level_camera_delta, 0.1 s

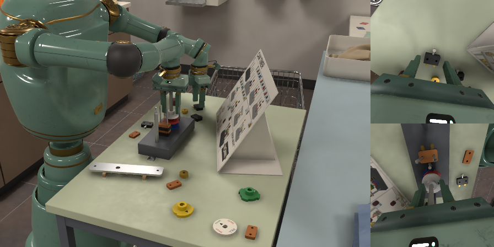R -46 557 1240, 0 100 0, -97 0 25, 36. L 56 630 1481, 0 100 0, 35 0 -94, 57. Base. Camera 662, 0 44 90, 100 0 0

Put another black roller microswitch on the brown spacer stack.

R500497499500500500500 L500500500 B500500500
